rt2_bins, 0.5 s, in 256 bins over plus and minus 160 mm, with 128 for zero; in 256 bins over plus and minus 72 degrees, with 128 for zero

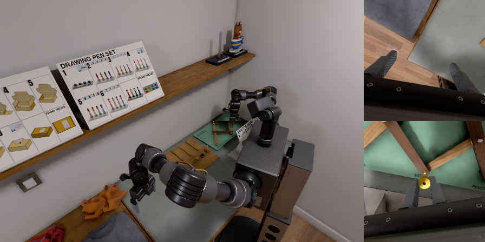R 356 -569 114, 0 0 -100, 15 -99 0, 23. L 446 448 361, 0 0 -100, 0 -100 0, 110. Base. Camera 7 826 1201, 42 -69 -59, -87 -49 -4

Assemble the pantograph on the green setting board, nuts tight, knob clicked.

0 127 128 125 128 128 128 254 128 128 128 128 128 128 0 128 128 128
